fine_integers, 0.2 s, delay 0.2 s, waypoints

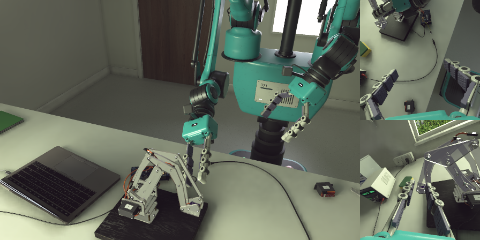R 786 -132 155, 91 21 -36, -1 -85 -52, 30. L 544 17 182, 31 -48 -82, -84 -54 0, 116. Camera 1301 32 635, -80 -31 -52, -36 93 0
78582,-13238,15484,-22346,4145,-14288,2983,54405,1730,18188,24129,-13165,7642,11600

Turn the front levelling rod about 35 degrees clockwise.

79390,-13053,15155,-22405,4046,-14364,2983,54399,1710,18191,24223,-13071,7501,11600
